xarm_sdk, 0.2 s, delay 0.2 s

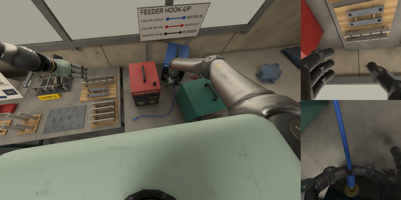R 631 -320 48, 11 -26 -96, 41 89 -19, 2, tips 0 -12 129, 23 77 146, 0 8 131, -23 77 145. L 565 337 401, 48 -13 -87, 25 97 0, 59, tips 0 39 145, 23 -38 147, 0 -38 146, -23 -38 147. Base. Camera 120 -9 843, 44 -7 -90, -15 -99 0
right.set_servo_cartesian([630.7, -319.6, 47.6, -168.6, 11.9, 157.9])
right.set_gripper_position(12)
right.move_thumb(0.0, -11.9, 129.0)
right.move_index(23.0, 77.2, 145.5)
right.move_middle(0.0, 7.5, 131.0)
right.move_ring(-23.0, 77.2, 144.8)
left.set_servo_cartesian([564.6, 337.1, 401.5, -179.8, 29.9, 165.4])
left.set_gripper_position(400)
left.move_thumb(0.0, 39.1, 145.0)
left.move_index(23.0, -38.3, 146.6)
left.move_middle(0.0, -38.0, 146.4)
left.move_ring(-23.0, -37.6, 146.8)
base.move(0.0, 0.0, 0.0)

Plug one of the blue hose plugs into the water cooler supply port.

right.set_servo_cartesian([628.6, -318.7, 49.1, -168.6, 11.9, 157.9])
right.set_gripper_position(0)
right.move_thumb(0.0, -1.9, 123.0)
right.move_index(23.0, 73.2, 146.5)
right.move_middle(0.0, -8.4, 121.0)
right.move_ring(-23.0, 74.1, 146.9)
left.set_servo_cartesian([562.2, 338.0, 402.5, -179.8, 30.1, 165.4])
left.set_gripper_position(403)
left.move_thumb(0.0, 39.1, 144.8)
left.move_index(23.0, -38.0, 146.6)
left.move_middle(0.0, -37.7, 146.1)
left.move_ring(-23.0, -37.8, 146.8)
base.move(-0.8, 0.3, 0.0)
